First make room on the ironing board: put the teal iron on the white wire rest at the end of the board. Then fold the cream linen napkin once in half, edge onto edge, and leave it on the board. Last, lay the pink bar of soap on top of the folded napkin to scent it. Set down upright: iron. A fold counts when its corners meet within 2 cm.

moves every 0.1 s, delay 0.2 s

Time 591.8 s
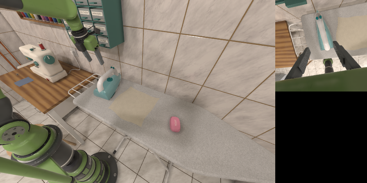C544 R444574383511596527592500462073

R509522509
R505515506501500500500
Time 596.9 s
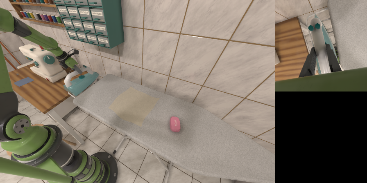C544 R394606407517594529586500450029

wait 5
R500500500500500500533
hold
hold
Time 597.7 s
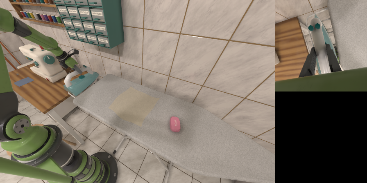C544 R394606407517594530586500450029

hold
hold
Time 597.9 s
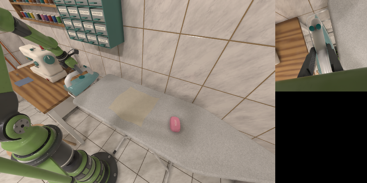C544 R394605407517594530586500450045

hold
hold
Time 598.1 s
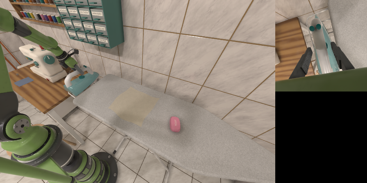C544 R394606407517594530586500450062

hold
R498491496
R497481492
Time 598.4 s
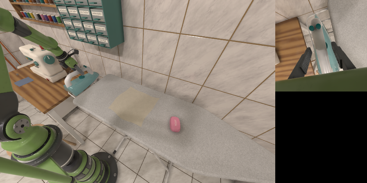C544 R394606407517594530586500450062

R498470488
R502466485500502500504
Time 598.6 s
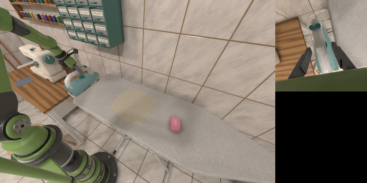C544 R394602406517594530586500450062

R512473483500508501500
R523484481499514503509
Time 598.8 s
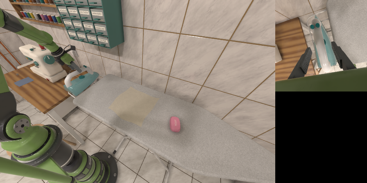C544 R394595402517594530586500449062

R532495481499518504500
R537501481499519504505
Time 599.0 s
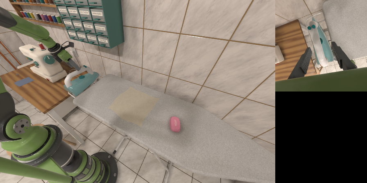C544 R398591399518594528581502441070

R540503480499519504500
R540503480499518504504
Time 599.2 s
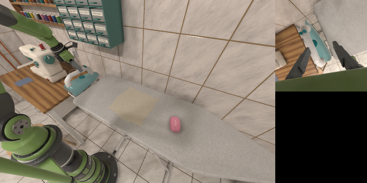C544 R406591395519595525572504430075

R539502481499518504500
R539503480498519504504
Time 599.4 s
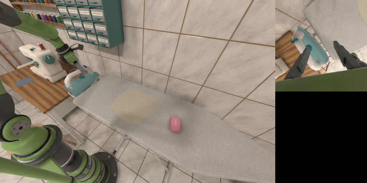C544 R414591390518596522562506421079

R539503480499519504500
R539503480499519504505
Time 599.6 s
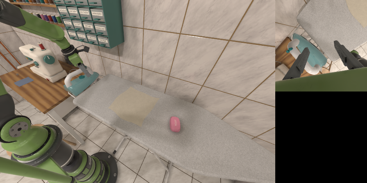C544 R423592386518597518550507414083

R539503480499518504500
R539503481499518504504
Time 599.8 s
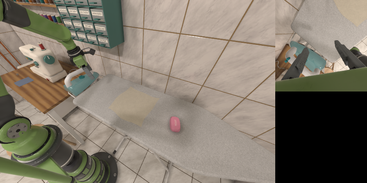C544 R431593382517597515537508408088

R539503481499518504500
R538504481499519504503
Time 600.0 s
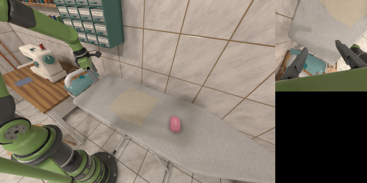C544 R439593378515598512525508403092

R538507480498519504500
R539511481498519503500
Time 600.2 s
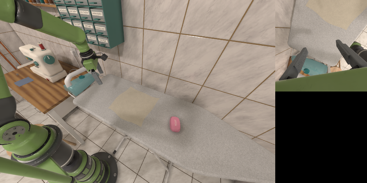C544 R447594374514599510511508401095

R539514480499519503500
R538516481499518504504
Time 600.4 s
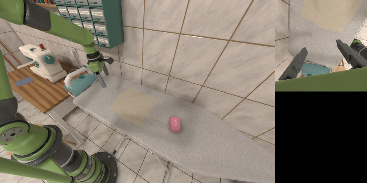C544 R455596370512599507496507400095

R538518481499518504500
R538518481499518504500
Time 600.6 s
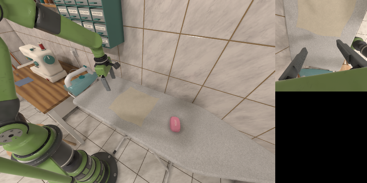C544 R464600366509599505483506402099

R538518481499519504500
R537517481499518503504
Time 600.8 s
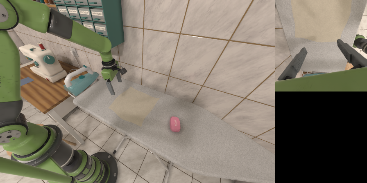C544 R472604362507600503470505405099

R534516483499516503500
R530514485499515503500
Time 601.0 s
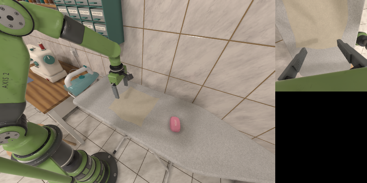C544 R479607358504600502457503410103

R525512488499512502500
R519509491499509501500
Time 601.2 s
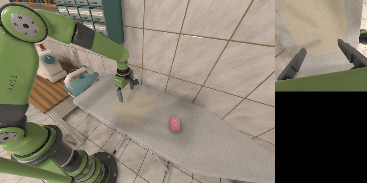C544 R486610354501600501447501415103

R510505495500505501500
R504501498
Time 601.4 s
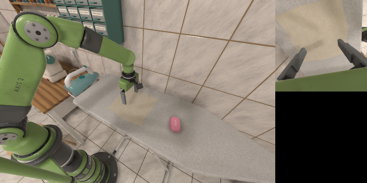C544 R490612352500600500441500419103

hold
hold
